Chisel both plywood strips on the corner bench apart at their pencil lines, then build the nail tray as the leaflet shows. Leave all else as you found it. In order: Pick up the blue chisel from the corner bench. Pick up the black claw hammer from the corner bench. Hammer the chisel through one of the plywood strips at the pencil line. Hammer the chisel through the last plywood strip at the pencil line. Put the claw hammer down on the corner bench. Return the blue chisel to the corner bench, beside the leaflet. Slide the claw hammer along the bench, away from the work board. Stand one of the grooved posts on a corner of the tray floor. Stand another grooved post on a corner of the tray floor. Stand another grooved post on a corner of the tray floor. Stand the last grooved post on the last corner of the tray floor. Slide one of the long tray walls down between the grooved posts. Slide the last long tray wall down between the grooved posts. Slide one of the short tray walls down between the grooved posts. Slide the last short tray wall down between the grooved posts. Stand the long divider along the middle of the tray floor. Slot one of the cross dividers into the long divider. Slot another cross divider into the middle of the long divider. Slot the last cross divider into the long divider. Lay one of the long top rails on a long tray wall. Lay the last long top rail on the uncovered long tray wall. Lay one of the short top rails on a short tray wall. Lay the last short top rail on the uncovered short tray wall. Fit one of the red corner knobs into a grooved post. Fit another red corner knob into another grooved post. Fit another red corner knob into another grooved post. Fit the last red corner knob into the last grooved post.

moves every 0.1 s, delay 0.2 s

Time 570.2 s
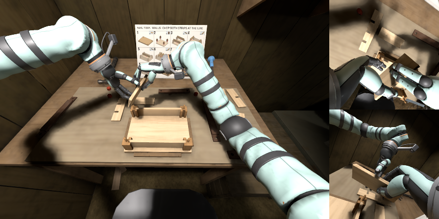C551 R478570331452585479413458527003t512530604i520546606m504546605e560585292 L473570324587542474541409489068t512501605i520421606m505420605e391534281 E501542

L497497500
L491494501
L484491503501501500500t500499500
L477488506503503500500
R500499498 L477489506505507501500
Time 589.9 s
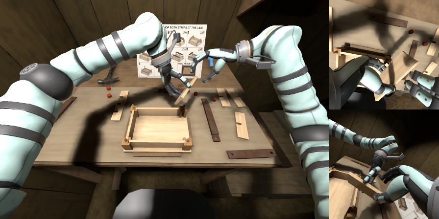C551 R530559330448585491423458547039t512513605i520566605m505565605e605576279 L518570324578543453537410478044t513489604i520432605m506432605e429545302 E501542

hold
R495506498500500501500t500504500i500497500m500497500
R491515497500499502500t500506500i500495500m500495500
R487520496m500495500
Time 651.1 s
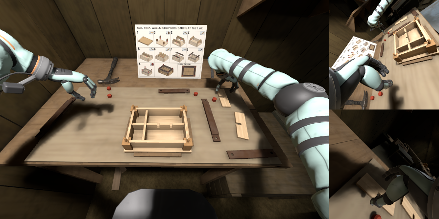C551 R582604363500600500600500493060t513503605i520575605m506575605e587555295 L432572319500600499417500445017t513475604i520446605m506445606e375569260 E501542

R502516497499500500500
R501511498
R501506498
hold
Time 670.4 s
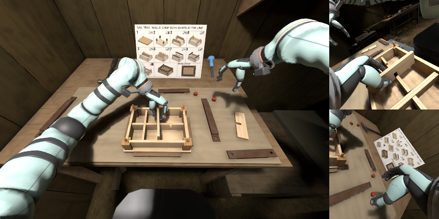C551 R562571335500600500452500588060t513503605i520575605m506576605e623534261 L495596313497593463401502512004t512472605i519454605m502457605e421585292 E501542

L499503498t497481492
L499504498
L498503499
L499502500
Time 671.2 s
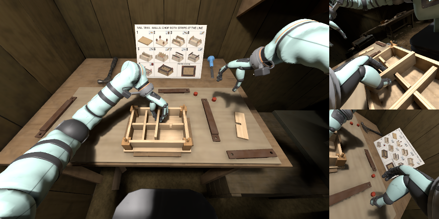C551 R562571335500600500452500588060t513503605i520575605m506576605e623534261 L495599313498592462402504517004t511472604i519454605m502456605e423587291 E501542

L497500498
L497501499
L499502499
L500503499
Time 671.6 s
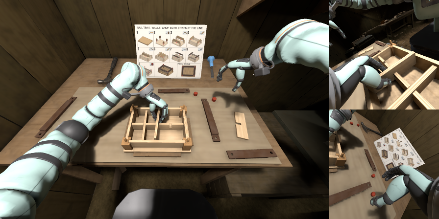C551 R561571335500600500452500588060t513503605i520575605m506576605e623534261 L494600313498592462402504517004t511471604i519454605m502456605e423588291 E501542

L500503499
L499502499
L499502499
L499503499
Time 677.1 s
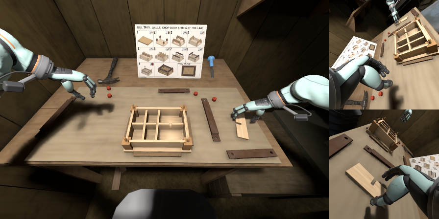C551 R589608318500600499404500529060t513503605i520575605m506576605e631546247 L431572320500600499417500445017t512476605i519446606m505446605e376571262 E501542

R500506499
hold
hold
hold
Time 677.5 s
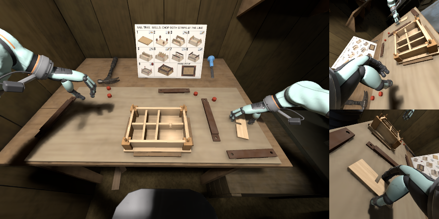C551 R589611318500600500404500529060t513503605i520575605m506576605e631547247 L431572320500600499417500445017t512476605i519446606m505446605e376570262 E501542

Rt500502500i500498500m500497500
Rt500505500i500496500m500495500
Ri500496500
Rt500504500i500496500m500495500
Rt500504500i500495500m500495500
Rt500504500m500495500
Rt500504500i500495500m500495500
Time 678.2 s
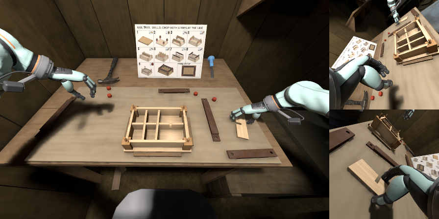C551 R589611318500600500404500529051t513508605i520571605m506571605e631547247 L431572320501600499417500445017t512476605i519446606m505446605e376570262 E501542

Rt500504500i500495500m500495500
Rt499504500i500495500m500495500
Rt499499500i500495500m500495500
Rt500505500i500498500m500498500
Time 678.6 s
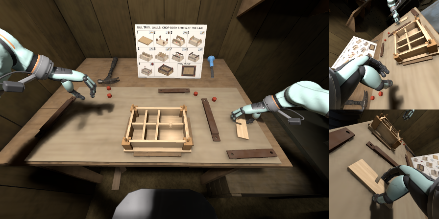C551 R589611318500600500404500529042t513511605i520566606m506566605e631547247 L431572320501600499417500445017t512476605i519446606m505446605e376570262 E501542

Rt501515498i499494499m500495499
Rt502525495i499491498m499491497
Rt502526494i499489498m499490497
Rt502526493i499486497m499487496
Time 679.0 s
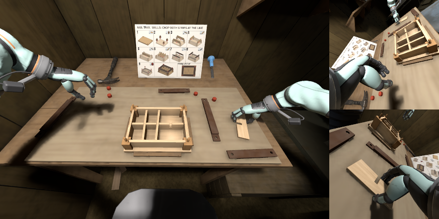C551 R589611318500600500404500529039t513513605i520564605m506565605e631547247 L431572320500600499417500445017t512476605i519446606m505446605e376570262 E501542

hold
hold
hold
R500491499 Lt500505500i501494500m500495500
R499483499 Lt500511500i501489500m500489500
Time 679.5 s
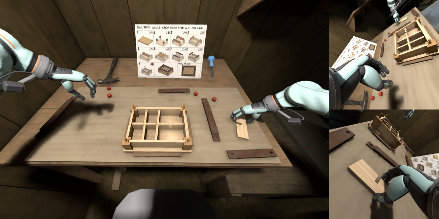C551 R589611318500600500404500529038t513514604i520564605m505564605e631547247 L431572320501600499417500445017t512476605i519446606m505446605e376570262 E501542

R495476499498503500500 Lt500511500i500489500m500489500
R489472500496507500500
R482476501494510500500
R476483501491513500500
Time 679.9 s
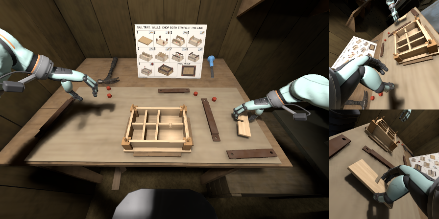C551 R587602318500600497406502534038t513514604i520564605m505564605e631543247 L431572320500600499417500445038t512486605i520435606m505435605e376570262 E501542

R474488501490515501500
R473489501490516501500e495496514
R473489501490516501500
R473489501490516500500
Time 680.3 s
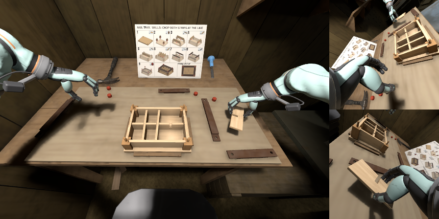C551 R576597319498598482416507553038t513514604i520564605m505564605e629542251 L431572320500600499417500445040t512487605i520435606m505435605e376570262 E501542

R474490501490516500500
R474489501490515501500
R474489501490515501500
R473489501490516501500
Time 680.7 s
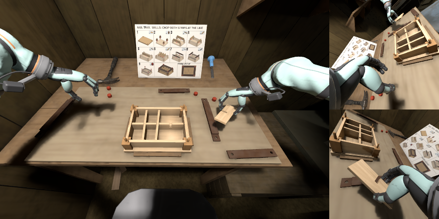C551 R564592320491594468430517570038t513514604i520564605m505564605e626541258 L431572320500600499417500445040t512487605i520435606m505435605e376570262 E501542

R474490500490516500500
R474490500490516500500
R474489500490516501500
R474489501490516501500
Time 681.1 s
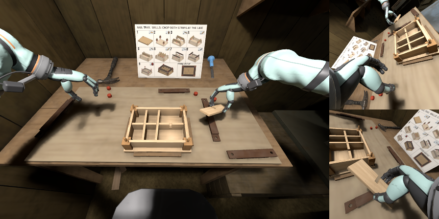C551 R552588320482589457449529581038t513514604i520564605m505564605e622539266 L431572320500600499417500445040t512487605i520435606m505435605e376570262 E501542

R474490501490516501500
R475490500490516500500
R475489500490515500500
R474489500490515501500
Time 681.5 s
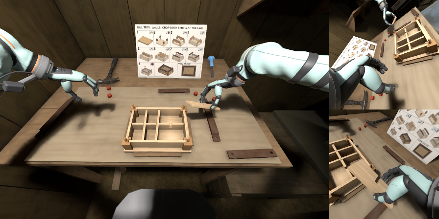C551 R540584321470581449469542585038t513514604i520564605m505564605e616536273 L431572320500600499417500445040t512487605i520435606m505435605e376570262 E501542

R474490500490516501500
R475490500490516500500
R475491500490516500500
R474491500491516501500
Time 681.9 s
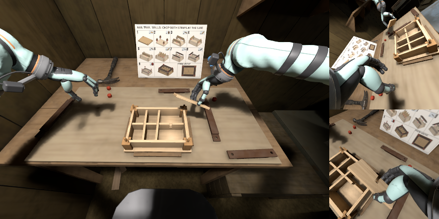C551 R528580321457572446489555583038t513514604i520564605m505564605e609533279 L432572320500600499417500445040t512487605i520435606m505435605e376570262 E501542

R474492499491516501500
R475493499490516501500 L501498499
R475494499490516500500e480489511 L505496501500501498500
R475495499490515500500 L510494503499503496500
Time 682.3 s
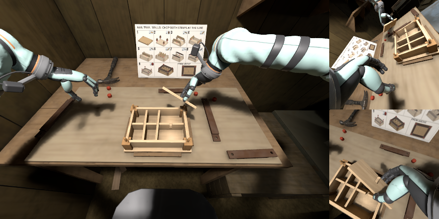C551 R516577322443564448508567573038t513514604i520564605m505564605e602529285 L432572320500600499417500445040t512487605i520435606m505435605e377570262 E501542

R475494500490515501500 L517491507498506493500
R475494500490516501500 L523488512498508489500
R476495499490516500500 L528486514498509487500e522508527
R476495498490516500500 L530485515497510486500e526508529
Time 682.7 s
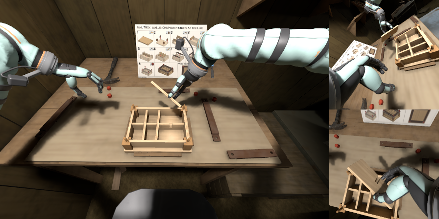C551 R503575322430554454525579556038t513514604i520564605m505564605e593525289 L440568324514599495412510453040t512487605i520435606m505434605e381571268 E501542

R475494498491516501500 L530484515497511486500e527506528
R475494499491516501500 L530485514498510486500
R475494499490515500500 L530485514498510486500
R475494498490515500500 L530486515497510486500
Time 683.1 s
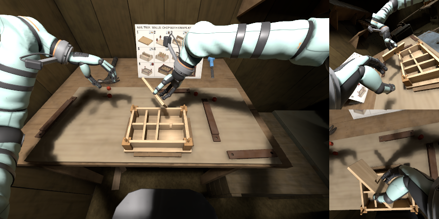C551 R492573322421549463535586538038t513514604i520564605m505564605e583522292 L452562330530594487409524465040t512487605i520435606m505434605e392573280 E501542

R476495498490515501500 L529490512497509488500
R478494499491514501500 L526495509498507490500
R484495499494511500500 L519499504499504493500
R490496498497507500500 L511502500500502497500
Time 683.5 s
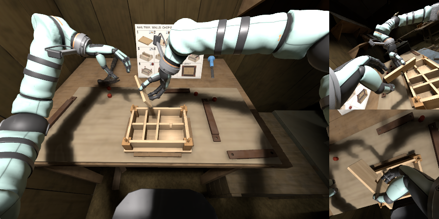C551 R481571323414543474540590516038t513514604i520564605m505564605e574519294 L465558336544587478411539476040t512487605i520435606m505434605e403574288 E501542

L505502498
R500498498500501501500
hold
R501499499500500500500
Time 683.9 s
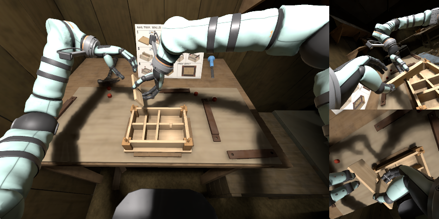C551 R478570323412543479541591511038t513514604i520564605m505564605e572518294 L468559336546585477412542478040t512487605i520435606m505434605e406575289 E501542

hold
L501498499
R501498499500500500500
hold
hold
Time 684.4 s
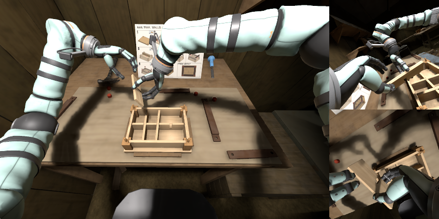C551 R478570323412543479541590510038t513514604i520564605m505564605e571518294 L468559336546585477412542478040t512487605i520435606m505434605e406575289 E501542

L502498499
hold
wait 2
L504506497499500499500t500494500i500506500m500505500
L508515496
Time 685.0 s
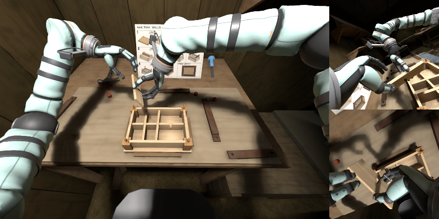C551 R478570323412543479541590510038t513514604i520564605m505564605e571518294 L468559336546585477412542478040t512487605i520435606m505434605e406575289 E501542

L512520494499501499500t500494500i500506500m500505500e509520496
L514522492t500495500i500506500m500505500
L512517493500500500500t500496500i500506500m500505500
Rt501525494m500487496 L508510495t500496500i500506500m500505500
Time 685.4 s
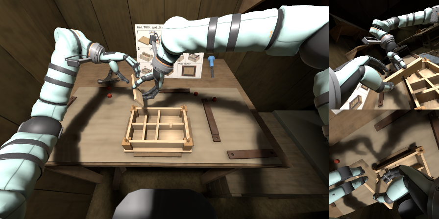C551 R478570323412543479541590510038t513514604i520564605m505564605e571518294 L472567334548584475412543478029t513481605i520441606m505440605e408583287 E501542

L504505497t500495500i500506500m500505500
Lt500495500i500506500m500505500
Lt500495500i500507500m500505500
Lt500495500i500507500m500505500
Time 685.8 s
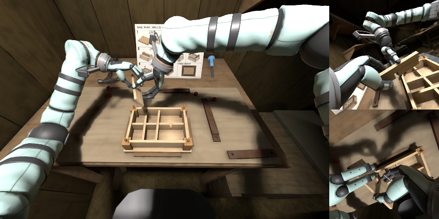C551 R478570323412543479541590510038t513513604i520564605m505564605e571518294 L475571333547584475412543478015t513476605i520449606m505446605e409585286 E501542

Lt500495500i500507500m500505500
Lt500495500m500505500
Lt500500499i500502499m500505500
Lt500500499m500506499
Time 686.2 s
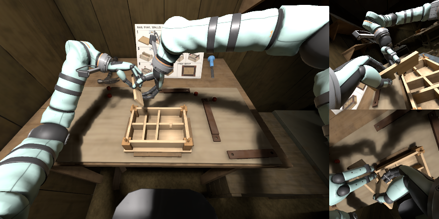C551 R478570323412543479541590510038t513513604i520564605m505564605e571518294 L475571333547584475412543478007t513472605i520454607m505452606e409585286 E501542

Lt500492498i499507498m500502499
Lt501484495i498509497m500503497
Lt502477492i497512496m500505496
Lt502477492i496513495m500508496
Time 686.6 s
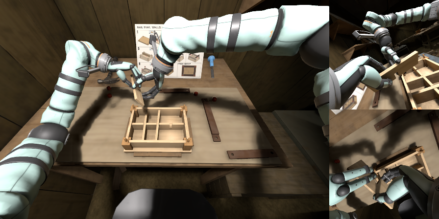C551 R478570323412543479541590510038t513513604i520564605m505564605e571518294 L475571333547584475412543478006t513473605i521455606m505455606e409585286 E501542

Rt501519496i499489498m500490497 Lm499508496
Rt500507499i500496499m500496499 Lt502479492i496514494
Rt500499500i500501500m500501500
Rt500499500
